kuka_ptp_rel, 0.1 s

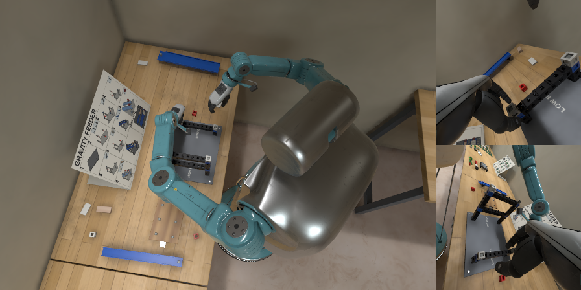R joints 39 43 -42 112 73 -73 -27, 411 -139 210, 0 0 -100, 25 97 0, 21, tips 15 22 125, 15 73 125, 6 43 74. L joints 65 7 -88 54 80 -36 -20, 536 -34 87, -1 -1 -100, -48 88 -1, 21, tips 15 -22 124, 15 -73 125, 6 -43 73. Torso joints 383. Base. Camera 90 343 1282, 19 -31 -93, -78 -63 5

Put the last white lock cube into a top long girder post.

R: GRIP(21.9)
L: PTP_REL {A1 0.52, A2 0.32, A3 -0.01, A4 1.11, A5 -0.58, A6 -0.52, A7 1.22}
L: GRIP(21.4)
